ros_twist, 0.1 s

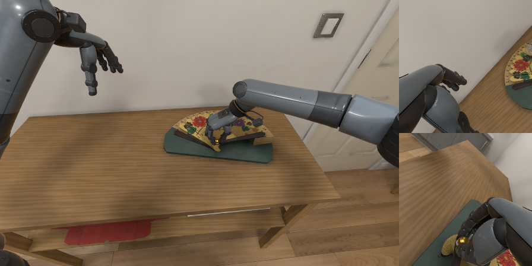R 586 10 78, 3 0 -100, -19 98 0, 8, tips 16 33 123, 25 58 124, 6 57 124, -14 43 56. L 516 319 345, 0 0 -100, -100 0 0, 96, tips 17 13 122, 29 -106 123, 6 -107 125, -18 -107 121. Base. Head 8 45. Camera 131 12 571, 70 10 -71, 14 -99 0

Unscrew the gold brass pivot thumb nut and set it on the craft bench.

right_twist: {linear: {x: -0.003, y: 0.000, z: -0.002}, angular: {x: -0.02, y: 0.01, z: 0.86}}
right_gripper: {position: 0.000}
right_thumb: {thumb_x: 0.000, thumb_y: 0.000, thumb_z: 0.000}
right_index: {index_x: 0.000, index_y: 0.000, index_z: 0.000}
right_middle: {middle_x: 0.000, middle_y: 0.000, middle_z: 0.000}
right_ring: {ring_x: 0.000, ring_y: 0.000, ring_z: 0.000}
left_twist: {linear: {x: 0.000, y: 0.000, z: 0.000}, angular: {x: 0.00, y: 0.00, z: 0.00}}
left_gripper: {position: 0.096}
left_thumb: {thumb_x: 0.000, thumb_y: 0.000, thumb_z: 0.000}
left_index: {index_x: 0.000, index_y: 0.000, index_z: 0.000}
left_middle: {middle_x: 0.000, middle_y: 0.000, middle_z: 0.000}
left_ring: {ring_x: 0.000, ring_y: 0.000, ring_z: 0.000}
cmd_vel: {linear: {x: 0.000, y: 0.000}, angular: {z: 0.00}}
head: {pan: 0.00, tilt: 0.00}
